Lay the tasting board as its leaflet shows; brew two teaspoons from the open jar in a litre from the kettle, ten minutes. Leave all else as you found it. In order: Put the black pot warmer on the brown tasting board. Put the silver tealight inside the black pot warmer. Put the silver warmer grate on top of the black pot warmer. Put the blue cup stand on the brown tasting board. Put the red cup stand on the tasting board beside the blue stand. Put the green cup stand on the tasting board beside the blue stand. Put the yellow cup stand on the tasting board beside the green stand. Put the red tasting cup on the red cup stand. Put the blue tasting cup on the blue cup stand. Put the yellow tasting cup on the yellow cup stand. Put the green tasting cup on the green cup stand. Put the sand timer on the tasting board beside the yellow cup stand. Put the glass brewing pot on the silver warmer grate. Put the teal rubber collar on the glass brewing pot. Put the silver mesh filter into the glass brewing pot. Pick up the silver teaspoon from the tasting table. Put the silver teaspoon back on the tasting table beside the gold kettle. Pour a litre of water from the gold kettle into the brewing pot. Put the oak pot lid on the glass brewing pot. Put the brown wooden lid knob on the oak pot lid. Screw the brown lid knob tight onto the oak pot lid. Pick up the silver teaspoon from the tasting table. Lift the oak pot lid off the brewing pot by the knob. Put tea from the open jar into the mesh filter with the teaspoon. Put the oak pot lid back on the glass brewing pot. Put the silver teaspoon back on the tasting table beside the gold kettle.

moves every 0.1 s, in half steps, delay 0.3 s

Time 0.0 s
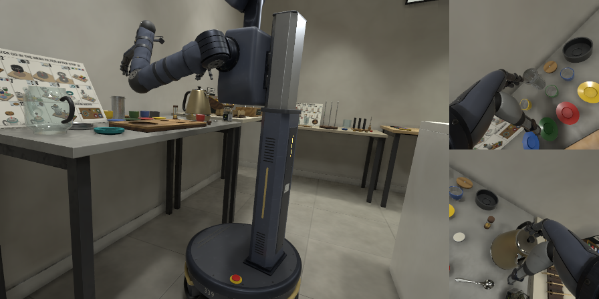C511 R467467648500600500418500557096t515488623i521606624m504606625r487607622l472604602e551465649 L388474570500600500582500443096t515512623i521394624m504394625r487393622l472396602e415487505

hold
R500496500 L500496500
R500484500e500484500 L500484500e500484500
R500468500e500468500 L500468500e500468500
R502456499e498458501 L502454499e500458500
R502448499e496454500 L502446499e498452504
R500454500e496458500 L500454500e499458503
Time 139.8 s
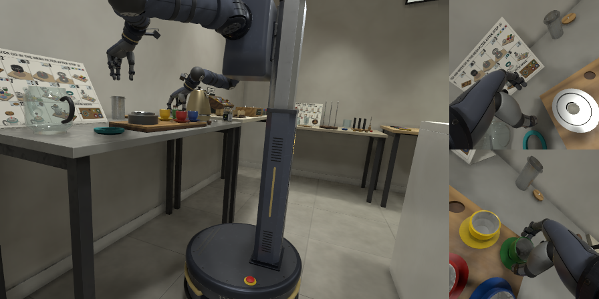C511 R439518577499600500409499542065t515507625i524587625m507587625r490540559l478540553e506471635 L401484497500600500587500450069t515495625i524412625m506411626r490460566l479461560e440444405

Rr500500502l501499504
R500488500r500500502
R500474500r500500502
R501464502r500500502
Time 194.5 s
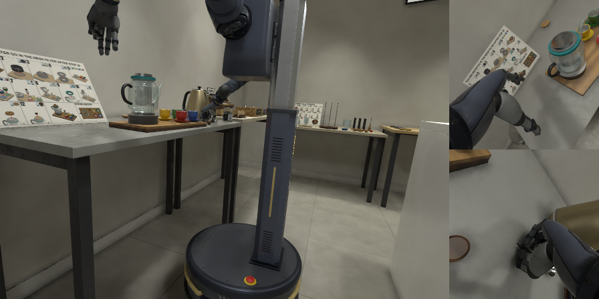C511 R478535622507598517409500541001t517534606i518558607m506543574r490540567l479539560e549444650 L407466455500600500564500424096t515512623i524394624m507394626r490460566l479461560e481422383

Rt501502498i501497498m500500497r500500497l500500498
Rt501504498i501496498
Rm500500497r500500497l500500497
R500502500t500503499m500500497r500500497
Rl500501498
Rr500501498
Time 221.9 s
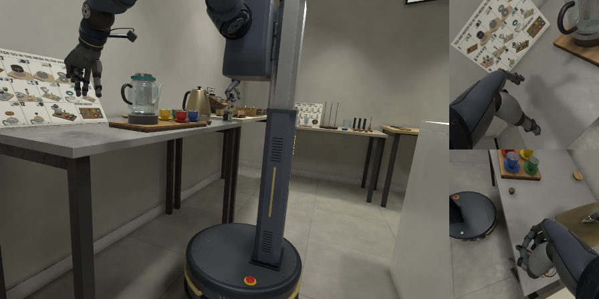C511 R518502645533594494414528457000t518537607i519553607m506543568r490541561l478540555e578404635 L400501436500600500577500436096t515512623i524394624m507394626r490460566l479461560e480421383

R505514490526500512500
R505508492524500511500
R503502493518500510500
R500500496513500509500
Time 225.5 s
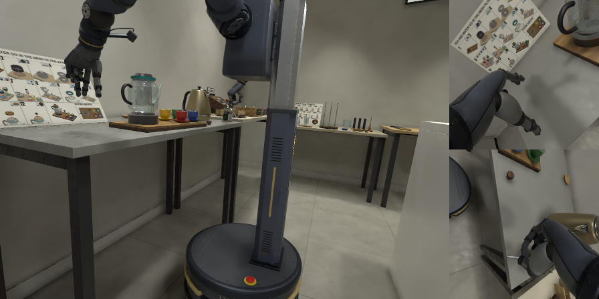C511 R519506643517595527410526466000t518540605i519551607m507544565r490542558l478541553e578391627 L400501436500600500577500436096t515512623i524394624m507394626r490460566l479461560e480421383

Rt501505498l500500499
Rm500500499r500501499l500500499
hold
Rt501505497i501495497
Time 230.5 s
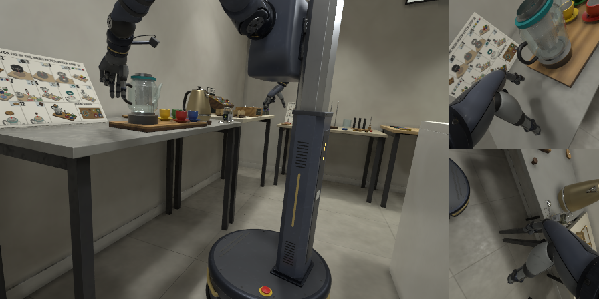C511 R577506629523595521403525493096t515490623i523604624m506605625r490540566l479540559e629389601 L412501459499600500558500419096t515512623i524394624m507394626r490460566l479461560e476421387

R441504504497518507500t500504500i500496500m500496500
R421504510498524508500t500506502i500497501m500497501
R401504512497530511500t500502500i500499500m500499500
R391504512497534511500t500504500i500495500m500495500
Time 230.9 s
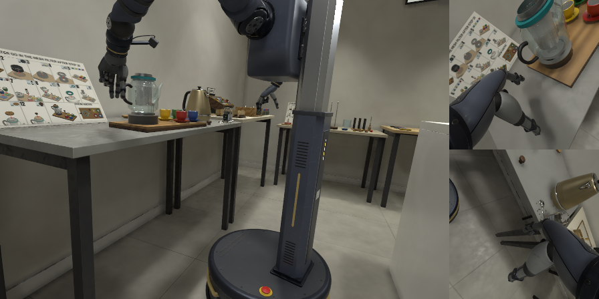C511 R564507629521596517402521504092t515493624i523600625m506601625r490540566l478539559e629396607 L412501459499600500558500419096t515512623i524394624m507394626r490460566l479461560e476421387

R389504511497534511500t500508499i500491500m500496500
R391504512499532513500t500503500i500496500m500495500
R395504509499532513500t500504500i500496500m500495500
R395506509497532511500t500504500i500496500m500495500
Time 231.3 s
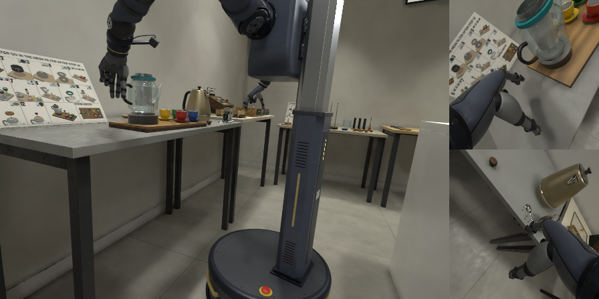C511 R541508631517598510405514527080t515500625i523594626m506596625r490540566l478539559e627419618 L412501459499600500558500419096t515512623i524394624m507394626r490460566l479461560e476421387

R394510512497532511500t500510500i500491500m500491500
R399516516497532511500t500501500i501500500m500499500
R408526523497534511500t500499500i500501500m500499500
R421542536499532513500t500503500i500496500m500495500
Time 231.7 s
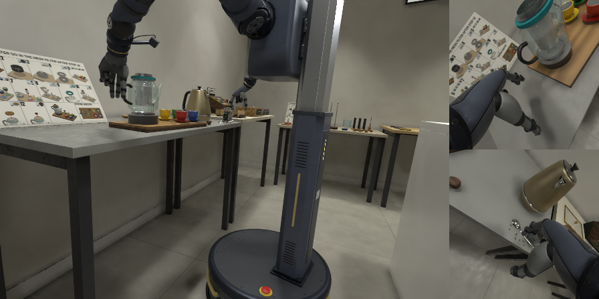C511 R517509634510599504413506550067t515506625i523588626m506589625r490540566l478539559e613443626 L412501459499600500558500419096t515512623i524394624m507394626r490460566l479461560e476421387

R437550539497528511500t500506500i500492500m500495500e442554501
R464542532500520507500t500503500i500497500m500495500
R482528521500512504500t500503500i500496500m500495500
R496514509t500503500m500496500
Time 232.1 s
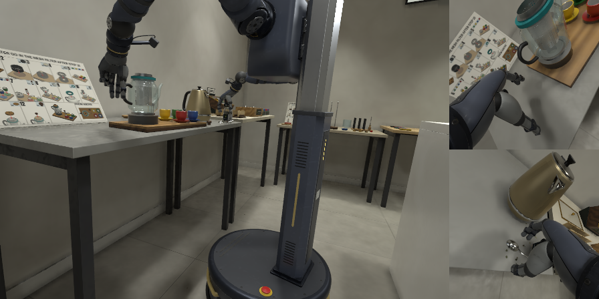C511 R499517640502600500428502569059t515509625i524583626m506584625r490540566l478539559e597459628 L412501459499600500558500419096t515512623i524394624m507394626r490460566l479461560e476421387

R499504503
Rt500501500m500498500
Rt500506499i500496499m500496499r500500499l501501499
R502502499t500500499i500499500m500499500r499500500l501500500
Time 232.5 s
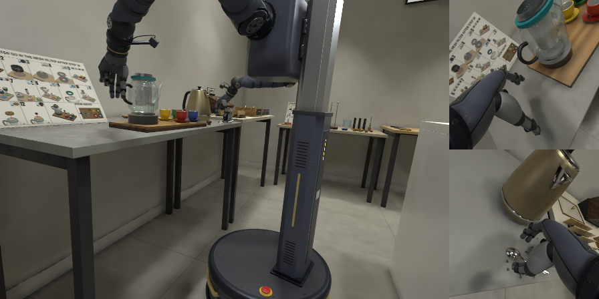C511 R497521643500600500431500573051t515513625i524580626m506580626r490540566l478539559e594462628 L412501459499600500558500419096t515512623i524394624m507394626r490460566l479461560e476421387

R502508499t500501500r500500501
R502516499501500502500i500501500m500501500r500500501
R500530500t500505500i500497500m500497500r500500499l500500499
R500538500501502502500i500495500m500496500r500500499l500501500
R502534499i500498500m500498500
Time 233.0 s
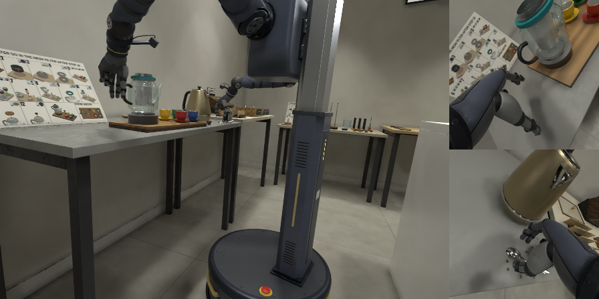C511 R497522643500600500431500573048t515515624i524578626m506578625r490540566l479539559e594463627 L412501459499600500558500419096t515512623i524394624m507394626r490460566l479461560e476421387

R502524499t499500500i500499500m500499500r500500501l500500501
R500516500t500501500i500498500m500499500
R501508502t500499500i500499500
Rt500503500i500498500m500499500r500500499
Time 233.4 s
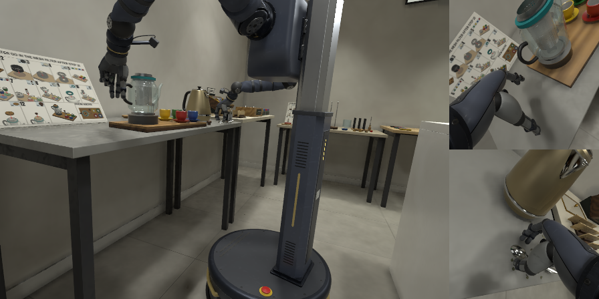C511 R497529643499600500432499573040t515519624i524575626m506575625r490540566l479539559e594465626 L412501459499600500558500419096t515512623i524394624m507394626r490460566l479461560e476421387

Rt500506499i500497499m500497499r500500497l500500498
Rl501500497
Rr500500497
Rt500503500i500499500m500499500r500500497l501501497
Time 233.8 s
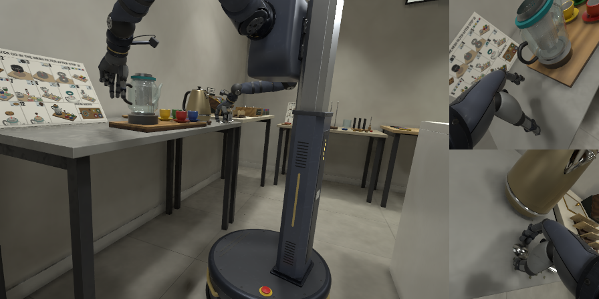C511 R497531643499600500432499573039t515519624i524573626m506574625r490540566l479539560e594466626 L412501459499600500558500419096t515512623i524394624m507394626r490460566l479461560e476421387

Rt500503500m500499500r500500497
Ri500499500m500499500l500500498
Rt500503500i500498500m500498500r500501498l500501498
hold
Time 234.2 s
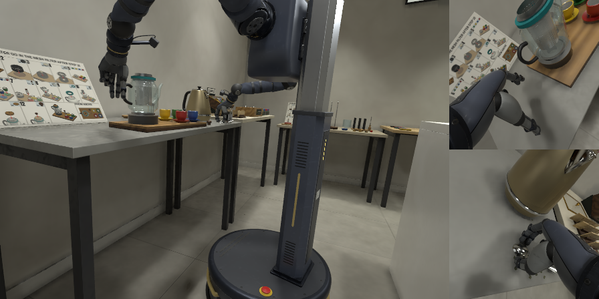C511 R497531643499600500432499573032t515524624i524570625m506571624r490540561l479540556e594466626 L412501459499600500558500419096t515512623i524394624m507394626r490460566l479461560e476421387

Rt500503500
Rt500503500i500499500m500499500r500501499
Rt500503500i500499500m500499500
Rt500503500i500499500m500498500
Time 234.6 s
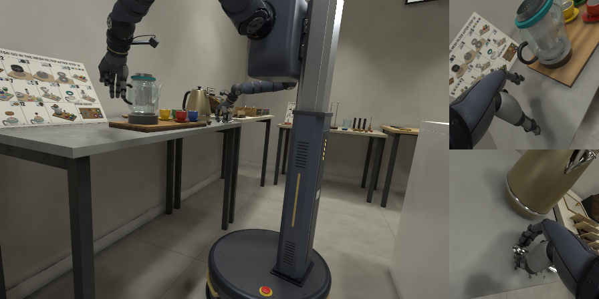C511 R497531643499600500432499573028t515525624i524568625m506569624r490541560l479541554e594466626 L412501459499600500558500419096t515512623i524394624m507394626r490460566l479461560e476421387

Rt500503499i500498500
Rt500503499
Rt500503499m500499500
Rt500502500i500499500
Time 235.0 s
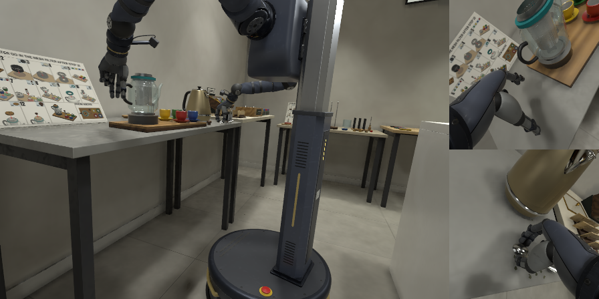C511 R497531643499600500432499573025t515527624i523567625m506567624r490542559l479541554e594466626 L412501459499600500558500419096t515512623i524394624m507394626r490460566l479461560e476421387

Rm500499500
hold
Rt500502500i500499500m500498500
hold
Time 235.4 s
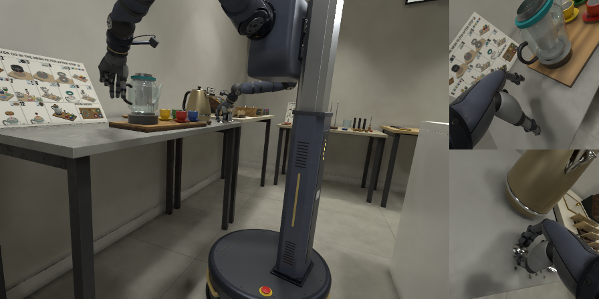C511 R497531643499600501432499573022t515529623i523566625m506567624r490542559l479541554e594466626 L412501459499600500558500419096t515512623i524394624m507394626r490460566l479461560e476421387

hold
Rt500503500i500499500
Rm500498500
Ri500499500
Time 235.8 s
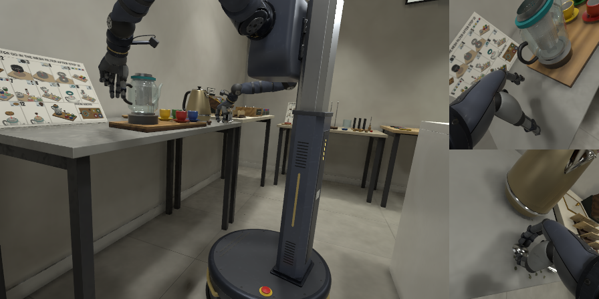C511 R497531643499600501432499573021t515529623i523565625m506566625r490542559l479541554e594466626 L412501459499600500558500419096t515512623i524394624m507394626r490460566l479461560e476421387

Rt500504499i500498500m500497499
Rm500497499
hold
hold
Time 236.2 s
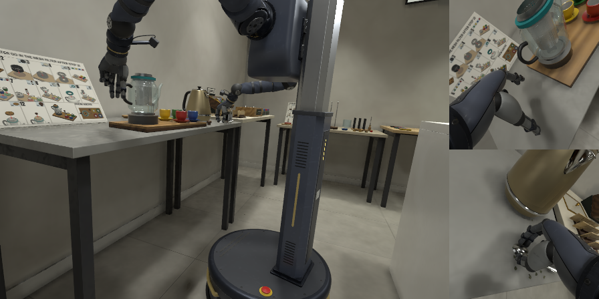C511 R497531643499600501432499573020t515529624i524564625m506566625r490542559l479541554e594466626 L412501459499600500558500419096t515512623i524394624m507394626r490460566l479461560e476421387

hold
hold
R495502496
R492502491500504500500
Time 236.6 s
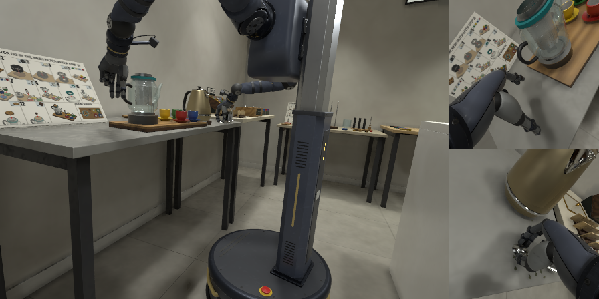C511 R497531643499600501432499573020t515530624i524564625m506566625r490542559l479541554e594466626 L412501459499600500558500419096t515512623i524394624m507394626r490460566l479461560e476421387

R485502484500508500500
R481504477500510500500
R477504474500512500500
R476504473500512500500
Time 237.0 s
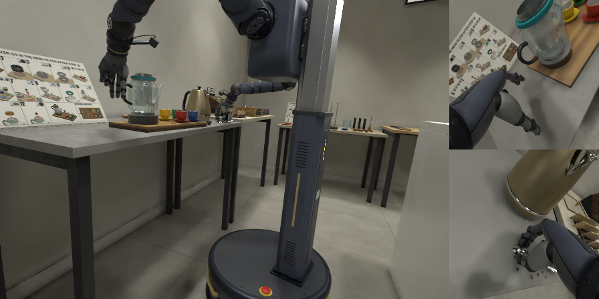C511 R495531641499600501434499575019t515530624i524564625m506566625r490542559l479541554e592468626 L412501459499600500558500419096t515512623i524394624m507394626r490460566l479461560e476421387

R480504475500516500500
R484504479500520500500
R488504484500524500500
R491504489500528500500
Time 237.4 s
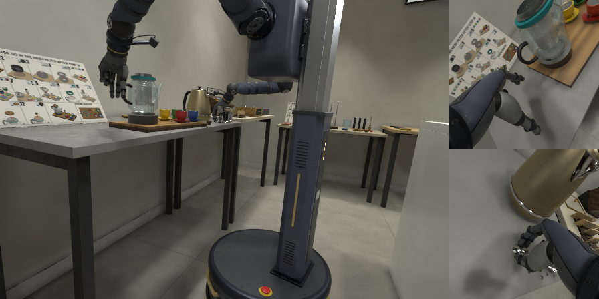C511 R491531636499600501442499582019t514530623i524563625m506566625r490542559l479541554e586473624 L412501459499600500558500419096t515512623i524394624m507394626r490460566l479461560e476421387

R496504493500532500500
R497504495502534499500
R497504495502532499500e468514490
R496504493500532500500
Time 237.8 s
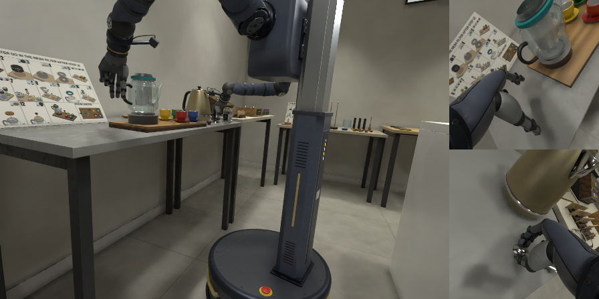C511 R489531634499600501460499592019t514530623i524563625m506566625r490542559l479541554e580477621 L412501459499600500558500419096t515512623i524394624m507394626r490460566l479461560e476421387

R496504493500532500500
R496504493500532500500
R494504494500532500500
R494504494500532500500
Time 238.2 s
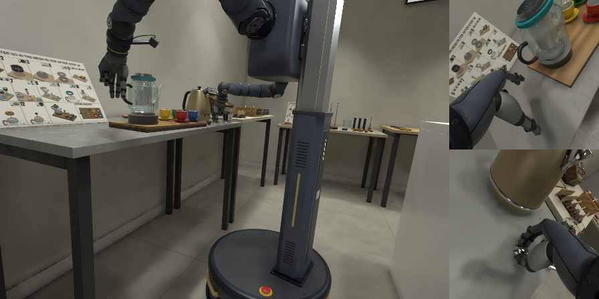C511 R488531633499600502483498599019t514530623i524563625m506566625r490542559l479541554e573481619 L412501459499600500558500419096t515512623i524394624m507394626r490460566l479461560e476421387

R496504493500532500500
R497504495500534500500
R497504495499534498500
R496504493499532498500
